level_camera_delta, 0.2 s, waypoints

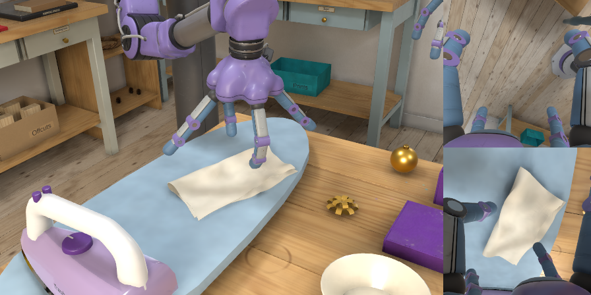R 24 439 812, -4 100 4, 33 5 -94, 100, tips 0 -60 179, 144 0 159, 0 60 179, -144 0 159. L 562 358 1144, 0 100 0, -76 0 -65, 195, tips 0 110 179, 110 0 179, 0 -110 179, -110 0 179. Camera 551, -2 48 88, 100 4 0

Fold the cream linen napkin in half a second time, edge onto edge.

R493500498499518499501t500500500i502500498m500500500r499500499 L500500500500500500500
